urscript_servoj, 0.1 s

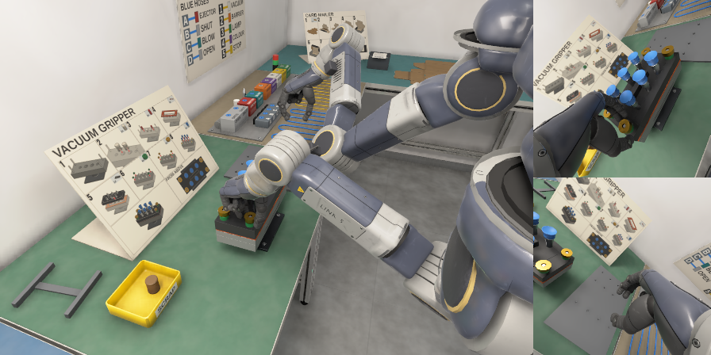R joints 14 51 47 91 -2 -112 -65, 468 -454 1003, 0 0 -100, 98 18 0, 37, tips 15 21 124, 24 73 125, 6 73 126, -10 41 66, -22 39 60. L joints -87 42 66 99 -31 -78 -18, 439 -78 932, 0 0 -100, -89 45 0, 34, tips 16 -22 124, 24 -72 126, 6 -70 125, -9 -40 61, -22 -40 54. Torso joints 616. Base. Camera 194 401 1411, 32 -75 -57, -92 -40 0
servoj([0.2373, 0.8902, 0.8218, 1.5887, -0.0355, -1.9596, -1.1310]) # right
rq_move(158) # right
set_thumb([0.015, 0.021, 0.124]) # right
set_index([0.024, 0.073, 0.125]) # right
set_middle([0.006, 0.073, 0.126]) # right
set_ring([-0.010, 0.041, 0.066]) # right
set_little([-0.022, 0.039, 0.060]) # right
servoj([-1.5117, 0.7387, 1.1514, 1.7359, -0.5344, -1.3573, -0.3065]) # left
rq_move(164) # left
set_thumb([0.016, -0.022, 0.124]) # left
set_index([0.024, -0.072, 0.126]) # left
set_middle([0.006, -0.070, 0.125]) # left
set_ring([-0.009, -0.040, 0.061]) # left
set_little([-0.022, -0.040, 0.054]) # left
set_torso([0.616])
set_base([0.000, 0.000, 0.0000])

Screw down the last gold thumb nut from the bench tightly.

rq_move(157) # right
set_thumb([0.015, 0.020, 0.124]) # right
set_index([0.024, 0.072, 0.125]) # right
set_ring([-0.010, 0.041, 0.065]) # right
set_little([-0.021, 0.039, 0.060]) # right
rq_move(160) # left
set_thumb([0.016, -0.021, 0.124]) # left
set_index([0.024, -0.072, 0.125]) # left
set_middle([0.006, -0.071, 0.125]) # left
set_ring([-0.010, -0.040, 0.065]) # left
set_little([-0.022, -0.040, 0.056]) # left
set_base([0.000, 0.000, -0.0002])
